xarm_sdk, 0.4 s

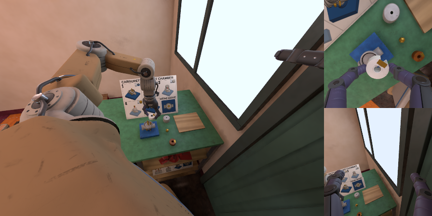R 385 11 594, 74 62 -27, 60 -79 -16, 126, tips 0 -74 146, 0 74 147. L 316 440 156, 1 0 -100, 39 -92 0, 37, tips 0 26 146, 0 -27 146. Base. Head 49 45. Camera 71 64 668, 47 53 -70, 75 -66 0
right.set_servo_cartesian([385.5, 10.9, 594.1, -149.4, -71.9, 8.0])
right.set_gripper_position(850)
right.move_thumb(0.0, -74.4, 146.1)
right.move_index(0.0, 73.6, 146.7)
left.set_servo_cartesian([315.8, 440.0, 156.0, 179.9, -0.6, 22.8])
left.set_gripper_position(251)
left.move_thumb(0.0, 26.4, 145.5)
left.move_index(0.0, -27.5, 145.8)
base.move(0.0, 0.0, 0.0)
head.move(48.8, 44.6)

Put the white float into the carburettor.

right.set_servo_cartesian([385.9, 10.9, 593.9, -149.2, -71.9, 7.7])
left.set_servo_cartesian([289.2, 458.2, 137.1, 180.4, 0.2, 6.5])
left.set_gripper_position(151)
left.move_thumb(0.0, 14.1, 141.8)
left.move_index(0.0, -8.7, 140.3)
head.move(48.7, 44.6)
